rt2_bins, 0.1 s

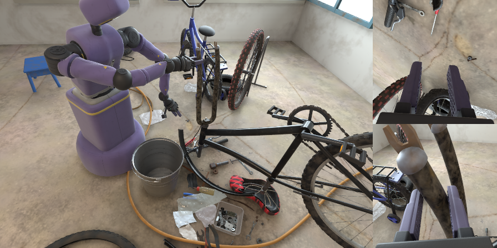R 410 345 697, 27 96 -10, 96 -28 -1, 29. L 261 371 245, 38 33 -87, -92 -1 -40, 30. Camera 941 -456 1158, -43 59 -68, 79 61 3

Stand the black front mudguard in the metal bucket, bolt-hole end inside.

0 129 128 129 128 129 128 255 128 128 128 128 128 128 144
